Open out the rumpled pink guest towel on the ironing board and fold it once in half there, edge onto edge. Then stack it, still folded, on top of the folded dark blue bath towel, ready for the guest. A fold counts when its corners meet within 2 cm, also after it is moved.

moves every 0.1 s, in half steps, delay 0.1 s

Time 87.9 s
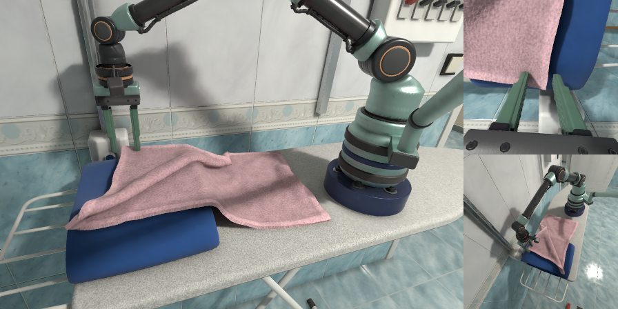C528 R445574386499600500404499473036

R500504500500500500482
hold
hold
hold
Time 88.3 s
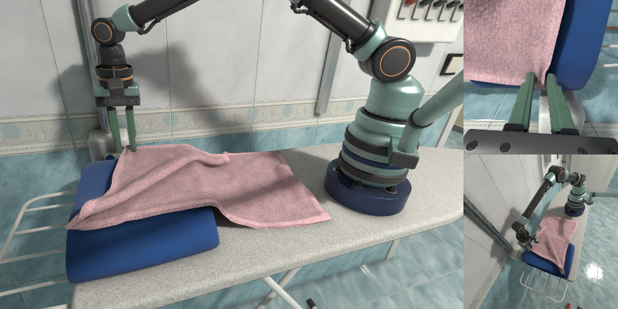C528 R445574386500600500404500474018

hold
R499504501
R499504501500500500491
R500504500500500500491
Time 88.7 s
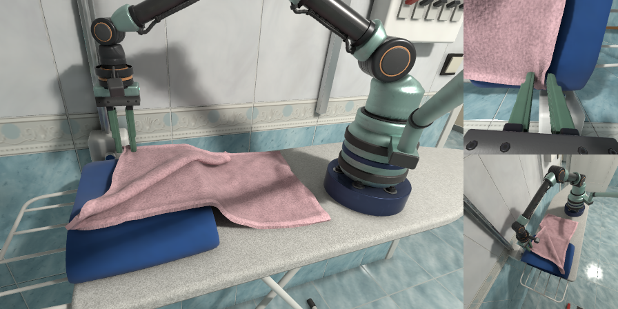C528 R445574386500600500404500474010

R500504500500500500495
R500504500500500500495
R500504500500500500495
hold
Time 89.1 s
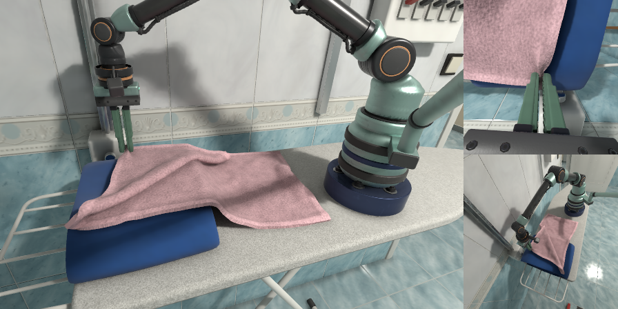C528 R445574387500600500404500474005

R500506500
hold
R500504500500500500490
hold
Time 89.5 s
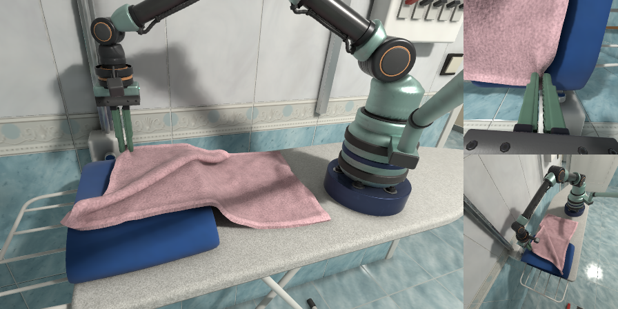C528 R445574387500600500404500474005

hold
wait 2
R494490500
R487478499
R479476499
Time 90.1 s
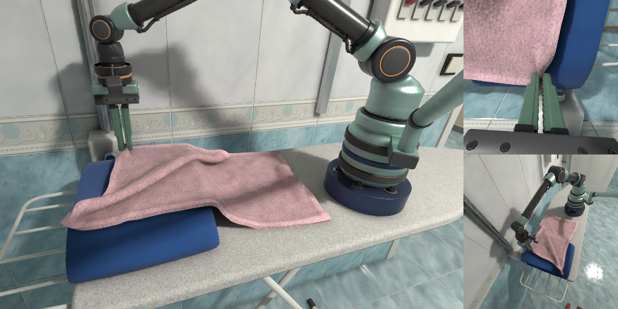C528 R444572386500600500404500474005

R472484500
R459492502500498500500
R453498502500494503500
R453502502501492507500
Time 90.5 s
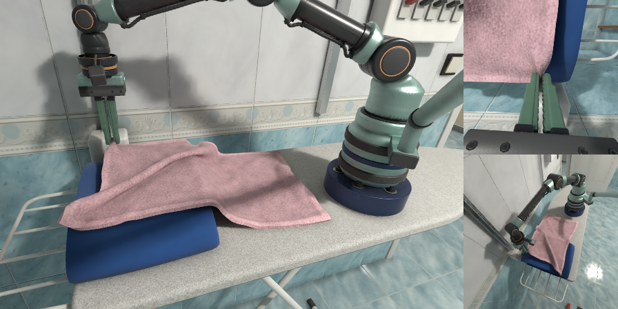C528 R436570387500600500404500472005

R455506500500494511500
R460510500500494514500
R469512500501494516500
R482508501
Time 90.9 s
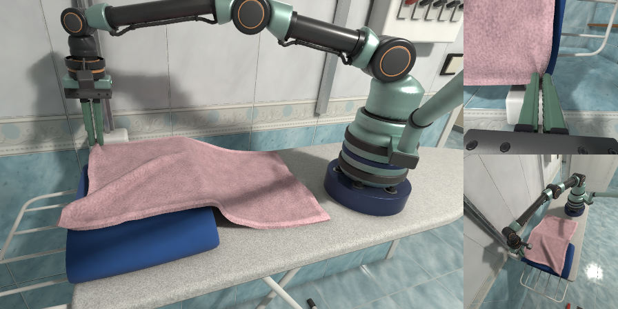C528 R428572387491600500406491468004

hold
hold
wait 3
R500500500500500500518
hold
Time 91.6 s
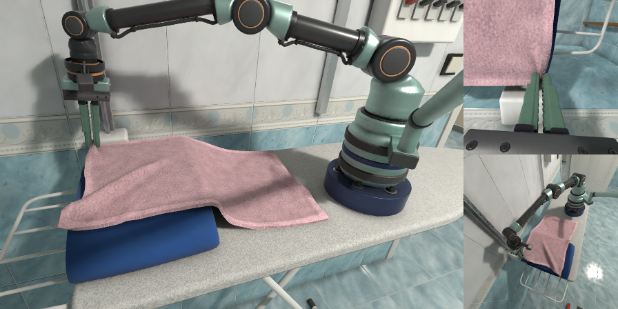C528 R427572387489599500406490468004

hold
hold
hold
hold
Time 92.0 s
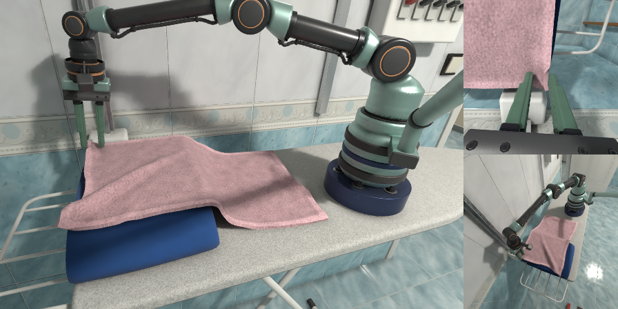C528 R427572387489599500406490467022

R500496500
R500474500500500503500
R501452496500500503503
R507444482499500499500
R515446462499500493510
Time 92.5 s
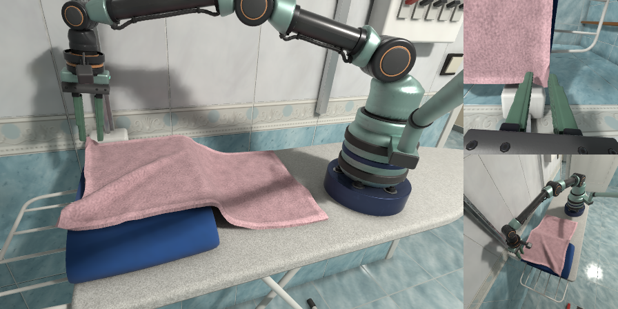C528 R427565386488599500406489467022

R527450431499500490500
R537456401500500486504
R541468385500500486500
R541480385500500489500
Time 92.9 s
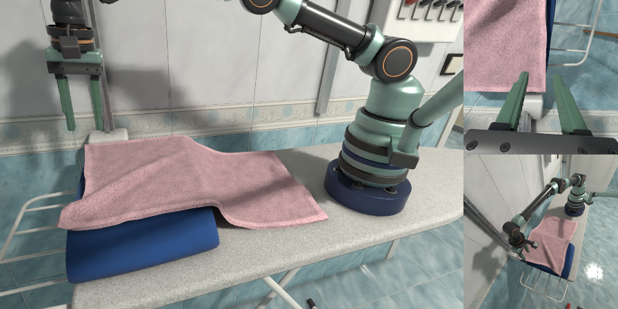C528 R433555369496600500405496468036

R537496392
R532508400
R529522402
R527530405
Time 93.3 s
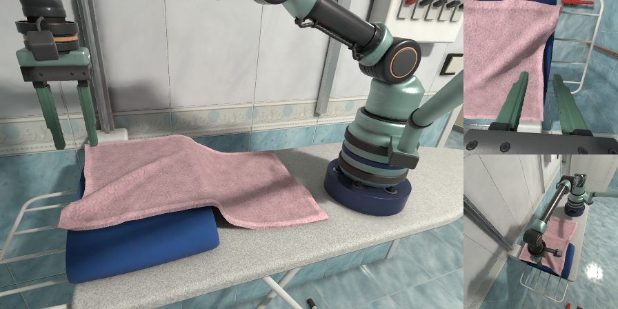C528 R441554346500600500405500468036

R522534418
R517532438500500500500
R510520465
hold
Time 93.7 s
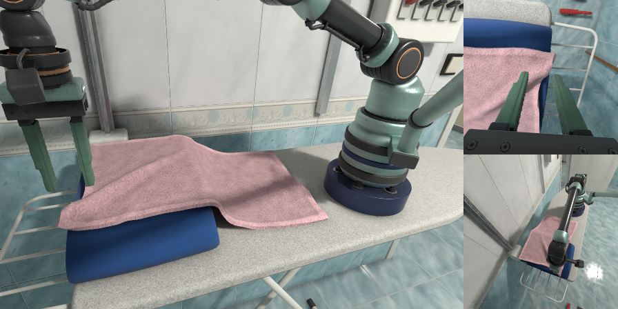C528 R446561330500600500405500468036

R500500500
hold
hold
R493518493
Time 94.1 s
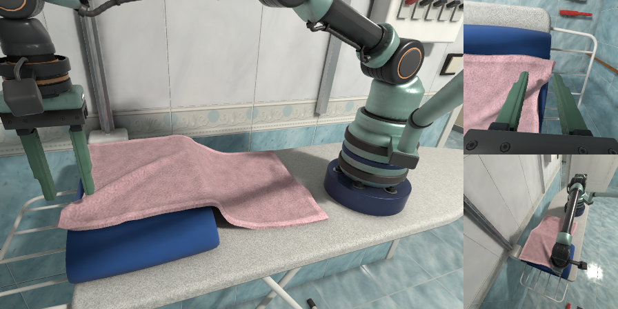C528 R446562329500600500405500468036

R489538486
R491546486
R496540493
R497530497
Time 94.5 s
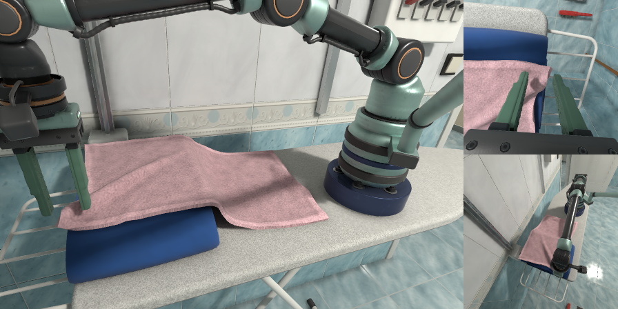C528 R445568327500600500405500468036

R499520501
R499510501
hold
hold
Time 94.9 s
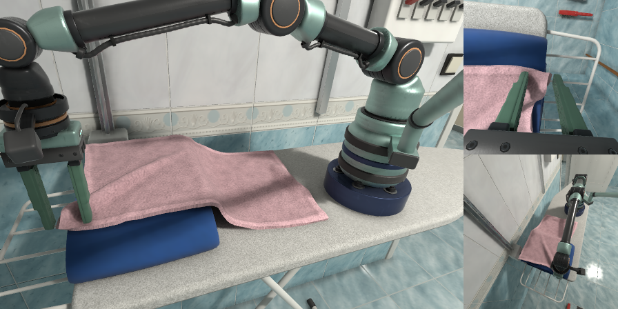C528 R444573327500600500405500468036

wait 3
R500502500
R500504500
R500504500500500500481
hold
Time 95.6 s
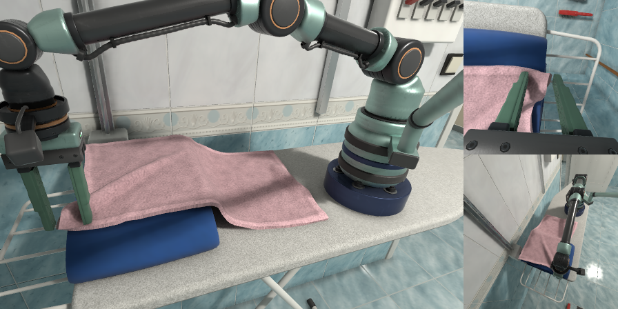C528 R444573327500600500405500468031

hold
R500502500
R500502500500500500491
R500502500500500500491
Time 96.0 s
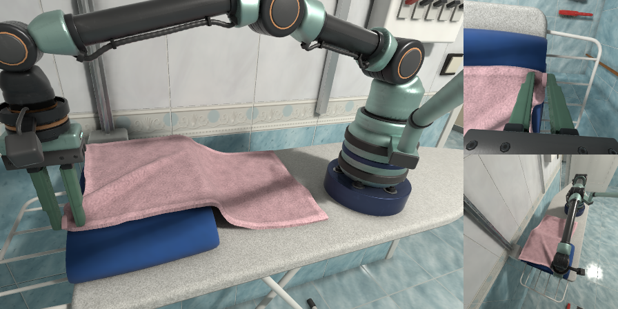C528 R444574327500600500405500468007

R500504500500500500495
hold
hold
hold
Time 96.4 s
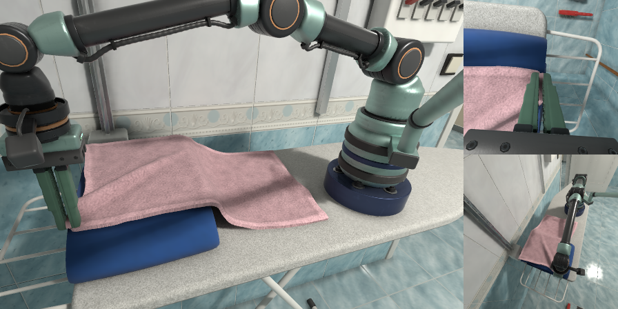C528 R444574327500600500405500468003

hold
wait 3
R507478501
R517456503
R530448504
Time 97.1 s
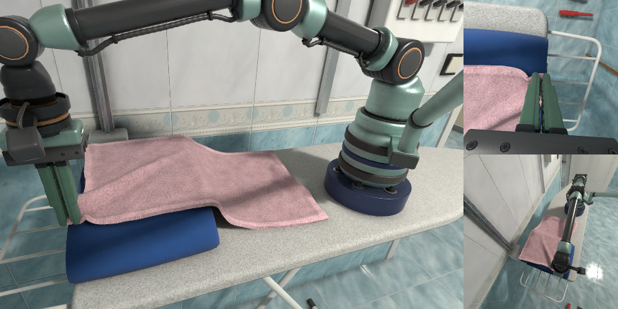C528 R446569327500600500405500468003

R542452508
R557460514
R568468520
R574480522501498499500
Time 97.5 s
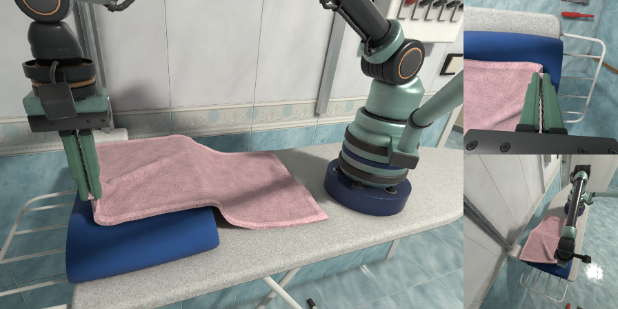C528 R457560330499600500405499468003

R574488522
R574494522500496497500
R575496521
R574498522501496499500
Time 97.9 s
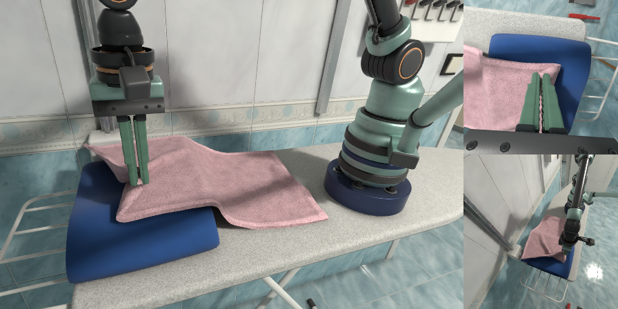C528 R473558335499600500406499465003

R574500525501494499500
R574508525501494499500
R571514525501492499500
R569522527501492499500
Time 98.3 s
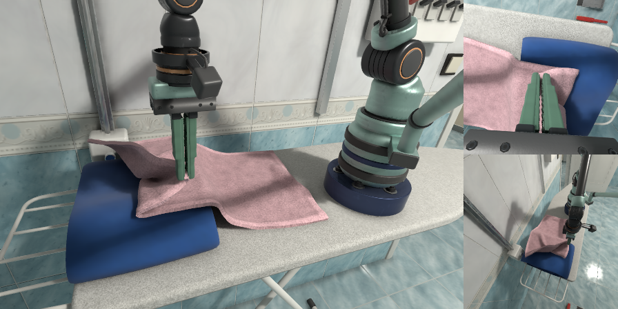C528 R489560340499600500408499461003

R564526524501492499500
R558536524501490499500
R554544523501488499500
R548552520501490499500
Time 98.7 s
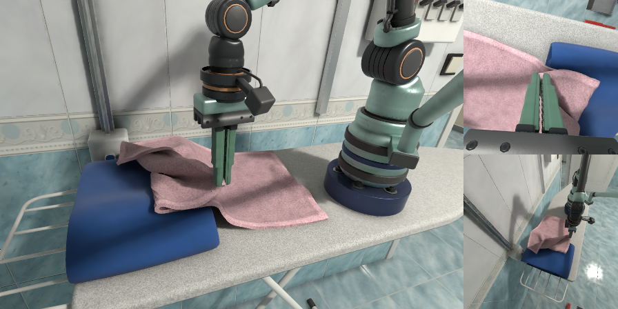C528 R502567346500600500411500454003

R544560518500492500500
R537564517
R533562515
R525554511
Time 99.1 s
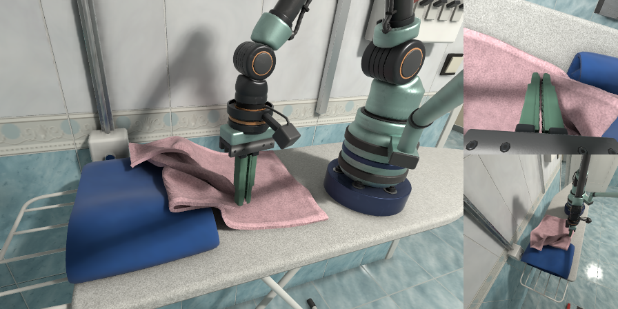C528 R510581349500600500413500451003

R517542508
R507524504
R501508501
hold
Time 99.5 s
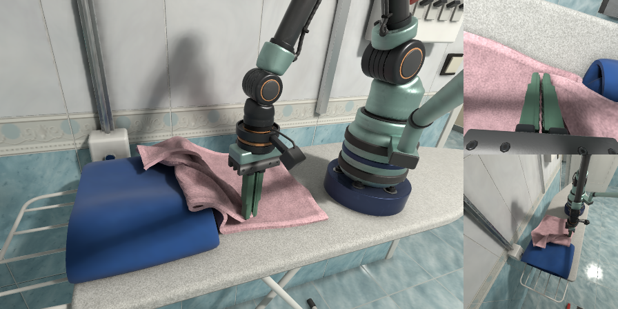C528 R512587351500600500413500452003

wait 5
R500504500
R503508500
R503510500
R501510501500498500516
